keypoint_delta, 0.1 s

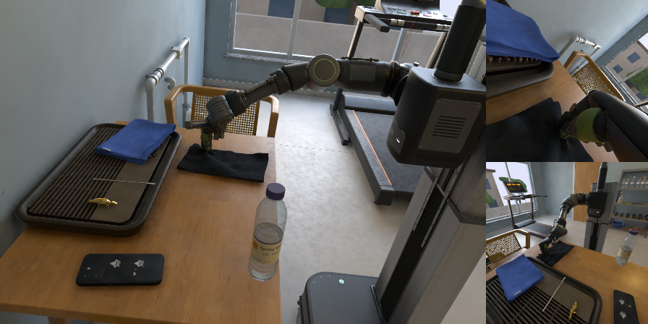R -65 595 1045, -1 100 2, -20 -2 98, 0, tips 15 48 111, 25 61 112, 7 55 116, -12 48 56, -26 46 51. Camera 621, 5 52 85, 100 -9 0

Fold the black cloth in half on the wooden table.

R500500502t509537476i498487496m497477486r500500500l500500500
